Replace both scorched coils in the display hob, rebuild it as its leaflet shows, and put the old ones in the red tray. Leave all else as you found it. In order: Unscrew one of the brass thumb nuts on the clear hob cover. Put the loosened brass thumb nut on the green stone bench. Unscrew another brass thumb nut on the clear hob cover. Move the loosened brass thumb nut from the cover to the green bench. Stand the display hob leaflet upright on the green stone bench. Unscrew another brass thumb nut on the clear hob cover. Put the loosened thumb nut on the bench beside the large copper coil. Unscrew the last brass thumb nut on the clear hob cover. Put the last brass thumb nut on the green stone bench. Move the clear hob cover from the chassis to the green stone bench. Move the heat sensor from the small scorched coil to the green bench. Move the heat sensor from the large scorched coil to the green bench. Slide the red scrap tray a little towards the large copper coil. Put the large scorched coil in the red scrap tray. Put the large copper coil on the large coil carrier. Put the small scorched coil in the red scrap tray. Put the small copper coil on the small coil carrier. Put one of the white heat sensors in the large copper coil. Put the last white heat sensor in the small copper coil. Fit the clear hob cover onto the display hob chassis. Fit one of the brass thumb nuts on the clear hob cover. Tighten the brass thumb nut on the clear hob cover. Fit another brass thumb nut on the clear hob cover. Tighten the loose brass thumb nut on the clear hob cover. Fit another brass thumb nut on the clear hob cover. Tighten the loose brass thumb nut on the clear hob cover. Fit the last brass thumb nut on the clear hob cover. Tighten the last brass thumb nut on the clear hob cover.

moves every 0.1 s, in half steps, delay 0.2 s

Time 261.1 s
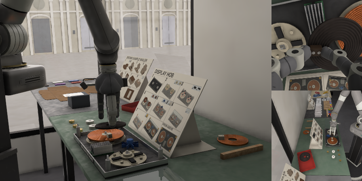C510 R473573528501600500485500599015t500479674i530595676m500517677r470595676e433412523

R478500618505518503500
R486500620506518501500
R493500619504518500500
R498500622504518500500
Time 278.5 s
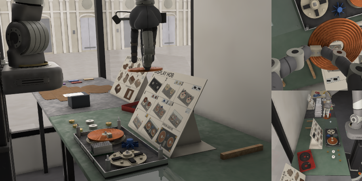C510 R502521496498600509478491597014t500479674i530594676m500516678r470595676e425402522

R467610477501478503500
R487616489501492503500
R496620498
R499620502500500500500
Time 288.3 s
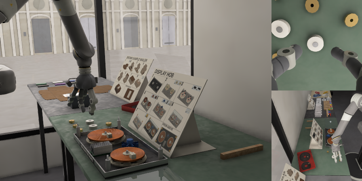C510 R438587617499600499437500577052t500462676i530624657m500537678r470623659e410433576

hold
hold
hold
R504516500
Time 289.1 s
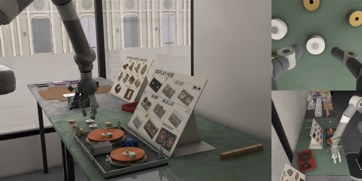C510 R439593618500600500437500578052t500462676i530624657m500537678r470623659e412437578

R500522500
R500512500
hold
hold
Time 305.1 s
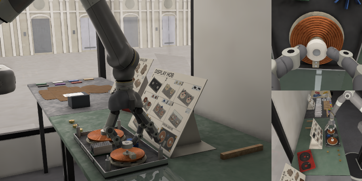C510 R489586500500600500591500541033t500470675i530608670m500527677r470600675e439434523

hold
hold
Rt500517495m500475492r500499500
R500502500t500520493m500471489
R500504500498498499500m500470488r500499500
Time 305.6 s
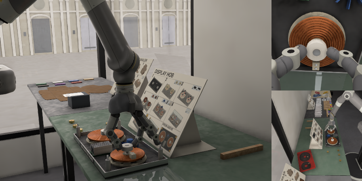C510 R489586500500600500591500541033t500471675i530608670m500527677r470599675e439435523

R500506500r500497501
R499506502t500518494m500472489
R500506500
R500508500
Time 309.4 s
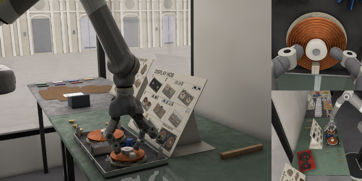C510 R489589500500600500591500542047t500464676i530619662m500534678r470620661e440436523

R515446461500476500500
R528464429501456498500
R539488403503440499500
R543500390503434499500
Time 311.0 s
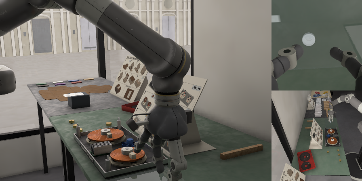C510 R517582428497600505461494592047t500464676i530625657m500534678r470624657e443469468

R499504502
hold
hold
R500516500
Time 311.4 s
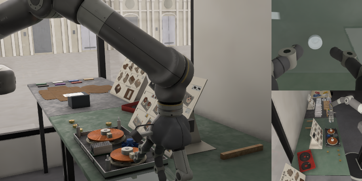C510 R517585428498600505459495591047t500464676i530625657m500534678r470624657e443470468

R500532500
R500538500499498502500
R500534500
R500530500500500500500
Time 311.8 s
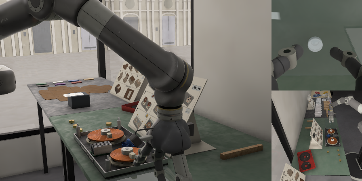C510 R517590428498600505459495591047t500464676i530625657m500534678r470624657e444474468

R500522500
R498512499
R500504500
hold
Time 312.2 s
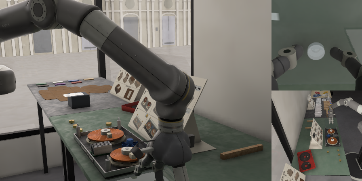C510 R517596427497600505459495591047t500464676i530625657m500534678r470624657e445478467

hold
Rt500504500m500496500
Rt500512500m500488500
hold
Rt500503499i500499500m500496499
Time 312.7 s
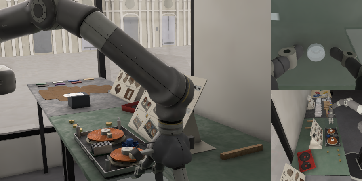C510 R517596428498600505459495591039t500468676i530625657m500530678r470624657e444478467

Rt500509497i500497503m500486495r500496503
Rt500518493i500493506m500474489r500493506
Rt500523491i500492506m500468485r500492506
Ri500490508m500469486r500492506
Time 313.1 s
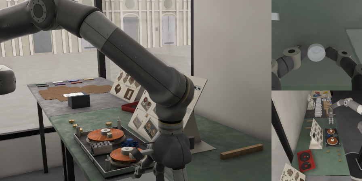C510 R517596427498600505459495591027t500473675i530623658m500523677r470622659e445478467

R500496500t500523492i500494505m500468486r500492506
R500486500i500497502r500492505
R500474500i500498501r500492505
R500460500t500522491i500498501r500492505
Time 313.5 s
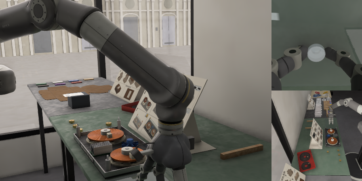C510 R517596427497600505459495591025t500474675i530610669m500522677r470612667e444478467

R497448501i500496502r500492505
R497432505t500521492i500495503m500468486r500492505
R495420515i500495503m500469486r500494503
R483424545t500520492i500495503
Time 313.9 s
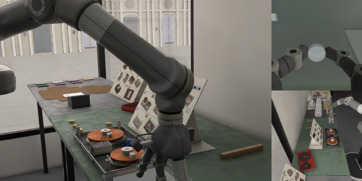C510 R517587428498600504459495591025t500474675i530606671m500523677r470602673e443470468

R468438575e481402544
R459462598m500470486r500497501
R457480606
R456490608
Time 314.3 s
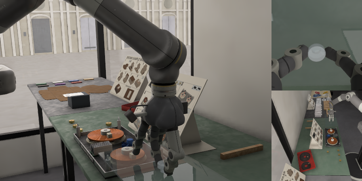C510 R512573440498600504459495591025t500474675i530601674m500523677r470597675e438450477

R457490606
R456490608
R454490607
R454490607
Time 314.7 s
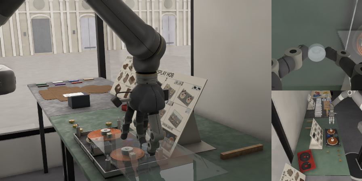C510 R503572463498600504459496591025t500474675i530601674m500523677r470595676e434436488

R455490605
R457490606
R456490608e483468558
R456490608
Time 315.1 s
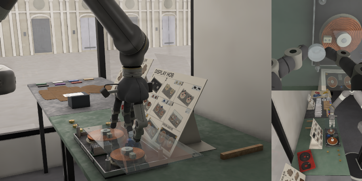C510 R493570487498600504459495591025t500474675i530601674m500523677r470595676e429427499

R456490608
R456490603
R459492598
R466504583
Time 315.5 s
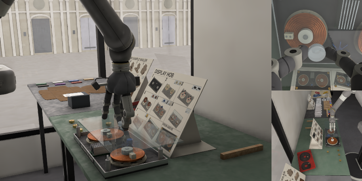C510 R483569511498600504459495591025t500474675i530601674m500523677r470595676e424420511

R473518565
R485524535
R494524513
R499514502
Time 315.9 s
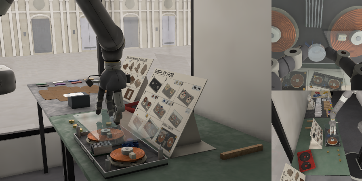C510 R476572528498600504459495591025t500474675i530601674m500523677r470595676e425420518

hold
hold
hold
hold
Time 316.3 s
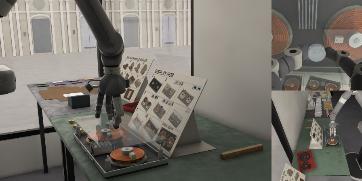C510 R476575529498600505459495591025t500474675i530601674m500523677r470595676e426422518

hold
R500510500
R501520498
R501516498499500502500
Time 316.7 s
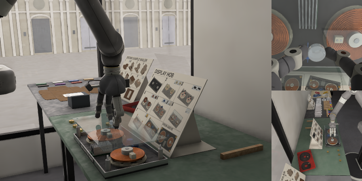C510 R476576529498600505459495591025t500474675i530601674m500523677r470595676e427422518

hold
hold
hold
hold
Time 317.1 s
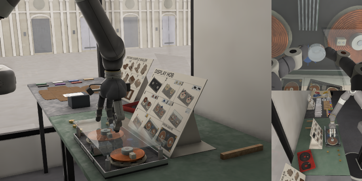C510 R476578528497600504459495591025t500474675i530601674m500523677r470595676e429424518

hold
R498498499
R498502499
R498506499
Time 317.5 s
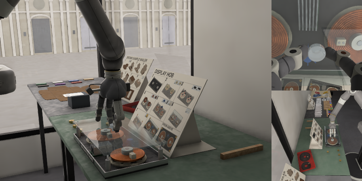C510 R476578528497600504459495591025t500474675i530601674m500523677r470595676e429424518

R500508500
R500508500
R500506500501500498500
R500506500
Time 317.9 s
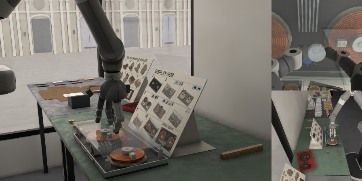C510 R476580528497600504459495591025t500474675i530601674m500523677r470595676e430425518

R498506499
R500506500
R500504500
hold
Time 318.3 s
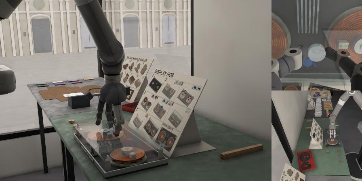C510 R476583528497600505459495591025t500474675i530601674m500523677r470595676e432427518

R500496500
hold
hold
hold
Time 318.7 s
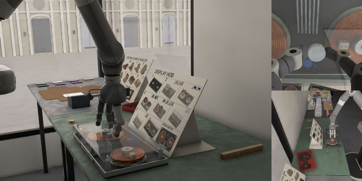C510 R476583528497600505459495591025t500474675i530601674m500523677r470595676e432427518

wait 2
R498500499t500511496m500482494
Rt500501500m500498500
Rt500499500m500501500
Rt500498500m500502500
Rt500497500m500503500
Rt500496500m500503500
hold
Ri500507496m500502500r500509496
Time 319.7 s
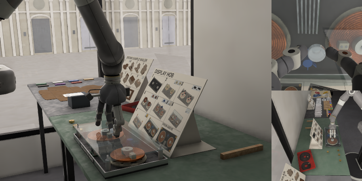C510 R476583528497600505459495591033t500470676i530601674m500527678r470595676e432427518

hold
Rt500499500
R500494500t500499500
R500478500
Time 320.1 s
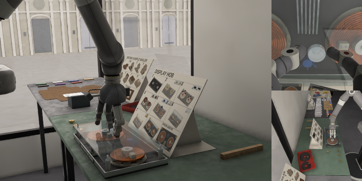C510 R476583528497600505459495591037t500469676i530607671m500529678r470603673e432427518

R495462506500496500500i500507495m500501500r500509494
R484448519500490500500i500511492r500514491
R469456541500480500500i500511492m500501500r500515489
R450482567497468501500t500499500i500510492m500501500r500512491
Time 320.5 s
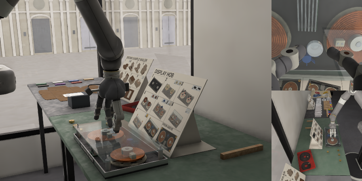C510 R474574531498600505454495589038t500468676i530615665m500529678r470614666e426421518

R437504583497458501500i500507494r500508493
R432512589498456499500i500504496
R428516587499456497500i500504496
R429516586499456497500i500504496r500503497
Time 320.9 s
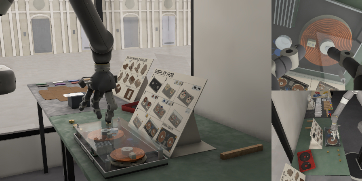C510 R460574549497600502429497570039t500467676i530621660m500530678r470621661e421418527

R430514588498454499500i500503497r500503497
R430514588498456499500
R431514586501456498500r500503497
R432514585501456498500i500503497r500503497e477506565
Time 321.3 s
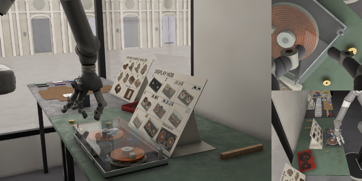C510 R446577566498600500411498545039t500467676i530620661m500530678r470619662e417418540

R440520573501462498500r500503497e479512565
R453530559501470498500i500503497r500503497
R470534539500480500500i500503497
R487532518i500506494
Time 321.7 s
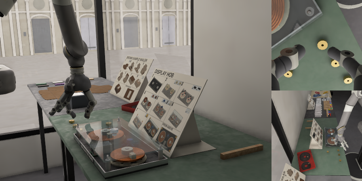C510 R433582583500600500401500517039t500467676i530618663m500530678r470617664e413421554

R496524505502498501500
hold
R500502500r500506495
hold
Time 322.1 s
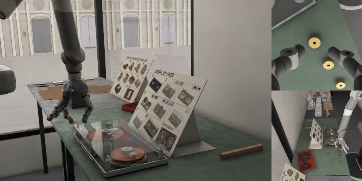C510 R431587585499600500401499513039t500467676i530618662m500530678r470616665e415424559

hold
R502514501500496500500r500505496
R504530500501494498500r500505496
R506536501501494498500r500505496
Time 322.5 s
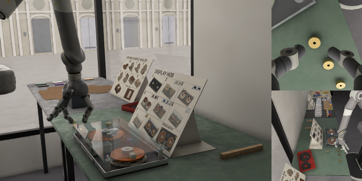C510 R431589585499600500401499512039t500467676i530619662m500530678r470619662e416425560

R504534502r500504496
R502528501
R500522500r500503497
R501512498
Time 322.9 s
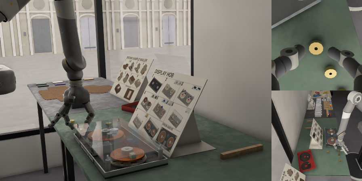C510 R432596586500600500400500509039t500467676i530619662m500530678r470622660e419431565

Rr500505496
R500500500
Rr500502498
Rt500504500m500496500
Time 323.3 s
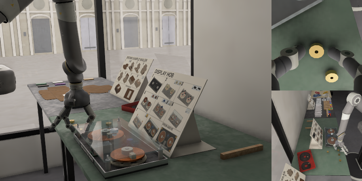C510 R432598586500600500400500509039t500467676i530619662m500530678r470625657e419433566

Rt500511500m500489500
Rt500503499i500505495m500496499r500499501
Rt500506498i500502498m500491497r500494505
Rt500509498i500498502m500487496r500493506
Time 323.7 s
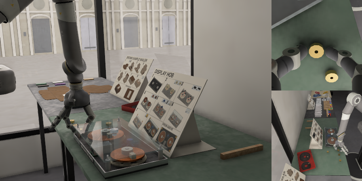C510 R432598586500600500400500509027t500473676i530619662m500523678r470625657e419433566

Rt500509498i500495504r500492506
R500498500i500494504m500490497r500492506
R500490500i500494504r500492506
R500478500i500495504m500489497r500492505
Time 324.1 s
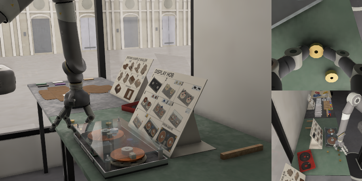C510 R432598586500600500400500510023t500475675i530613667m500521677r470615664e419433566

R500460500i500493504r500492505
R500446496r500492505
R507432481500502500500m500489496r500492505
R517426461498506499500i500495502r500492505
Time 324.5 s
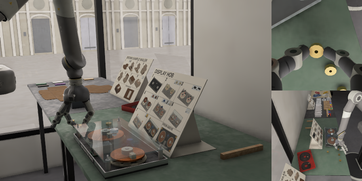C510 R432588585501600500400500510023t500475675i530604672m500521677r470604672e416426560

R528446429499510502500i500495503r500494503
R539470403499516502500i500494503r500497501
R545484390499518502500
R543486390500518500500r500498501
